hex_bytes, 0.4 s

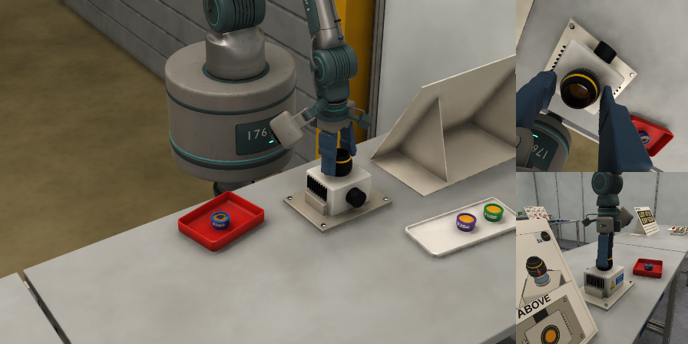R 142 972 1523, 0 100 0, -59 0 -80, 69. Base. Camera 1082, -1 54 84, 100 1 0

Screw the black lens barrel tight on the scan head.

86D7FE7F78067F34683BC800800800
